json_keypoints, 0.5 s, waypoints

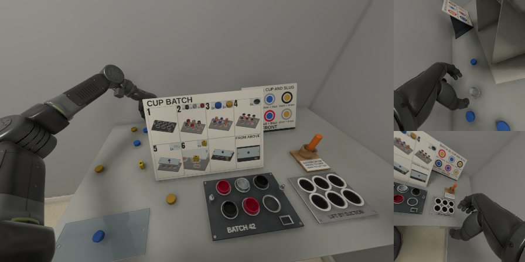R 300 -302 303, 0 0 -100, 100 0 0, 60, tips 15 10 124, 21 85 126, 4 85 125, -12 85 122, -27 83 111. L 593 392 118, 0 0 -100, -64 77 0, 61, tips 15 -9 124, 24 -84 125, 7 -85 125, -10 -41 66, -21 -39 59. Base. Camera 156 27 462, 72 25 -65, 29 -96 -5
{"right": {"points": [300.3, -302.0, 423.5, 259.8, -301.9, 303.5, 340.2, -301.8, 303.4], "thumb": [15.1, 9.5, 124.3], "index": [20.9, 84.9, 125.5], "middle": [4.1, 84.9, 125.4], "ring": [-12.4, 84.9, 121.7], "little": [-26.6, 83.2, 110.8]}, "left": {"points": [592.8, 391.8, 237.8, 567.0, 422.7, 117.8, 618.9, 360.9, 117.9], "thumb": [15.0, -8.7, 123.9], "index": [24.3, -84.1, 125.2], "middle": [6.7, -84.8, 124.9], "ring": [-10.2, -40.8, 65.6], "little": [-21.1, -39.4, 59.3]}, "base": [0.0, 0.0, 0.000]}

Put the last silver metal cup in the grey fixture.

{"right": {"points": [299.9, -301.8, 423.4, 259.3, -302.1, 303.6, 339.6, -302.1, 303.3], "thumb": [15.2, 9.2, 124.3], "index": [21.0, 84.5, 125.5], "middle": [4.1, 85.1, 125.4], "ring": [-12.4, 85.3, 121.7], "little": [-27.5, 86.9, 109.2]}, "left": {"points": [592.2, 392.2, 177.9, 564.7, 421.4, 57.8, 620.5, 362.7, 58.1], "thumb": [14.3, -8.7, 123.7], "index": [24.2, -84.3, 125.2], "middle": [6.7, -85.0, 124.9], "ring": [-10.3, -40.8, 65.4], "little": [-21.3, -39.5, 58.6]}, "base": [0.1, 0.1, 0.000]}
